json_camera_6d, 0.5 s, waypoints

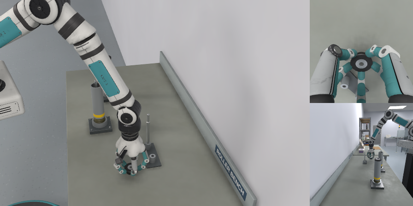R -89 239 1168, -2 84 54, -30 -52 80, 42, tips 0 -29 146, 27 -9 146, 18 23 146, -17 24 146, -28 -8 146. Base. Camera 883, 2 -84 -54
{"arm": {"position": [-0.089, 0.239, 1.168], "rotation": [-0.952, 0.151, -0.265, -0.304, -0.524, 0.796], "gripper": 0.042, "thumb": [0.000, -0.029, 0.146], "index": [0.027, -0.009, 0.146], "middle": [0.018, 0.023, 0.146], "ring": [-0.017, 0.024, 0.146], "little": [-0.028, -0.008, 0.146]}, "base": [0.000, 0.000, 0.000]}

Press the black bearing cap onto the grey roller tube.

{"arm": {"position": [-0.116, 0.120, 1.158], "rotation": [-0.952, 0.151, -0.266, -0.305, -0.523, 0.796], "gripper": 0.027, "thumb": [0.000, -0.002, 0.131], "index": [-0.008, 0.003, 0.123], "middle": [-0.006, -0.006, 0.122], "ring": [0.005, -0.007, 0.121], "little": [0.008, 0.002, 0.122]}, "base": [0.000, 0.000, 0.000]}
